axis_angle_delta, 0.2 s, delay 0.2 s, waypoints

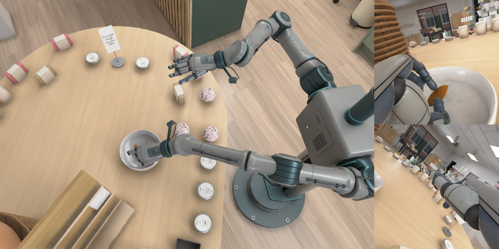R 584 -274 177, 49 -5 -87, 86 -8 50, 0, tips 65 96 80, 23 118 112, 4 93 116, -14 119 113, -35 108 94. L 813 -71 32, 46 -35 -82, -88 -29 -37, 1, tips 17 -32 104, 18 -63 106, 7 -33 73, -8 -29 67, -17 -31 59. Camera 680 315 1037, -7 -42 -90, -99 16 0

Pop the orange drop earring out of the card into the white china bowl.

right position: 0.0 0.1 0.0; thumb: -0.1 -0.1 0.1; index: 0.0 0.0 0.0; middle: 0.0 0.0 0.0; ring: 0.0 -0.1 0.0; little: 0.0 0.0 0.0
left position: 0.0 0.0 -1.2; rotation: 0.29 -0.29 0.91 0.1; gripper: 0.1; thumb: 0.0 -0.2 -0.1; index: 0.1 0.6 -0.4; middle: 0.0 0.0 0.0; ring: -0.1 0.0 -0.1; little: 0.1 0.0 0.1
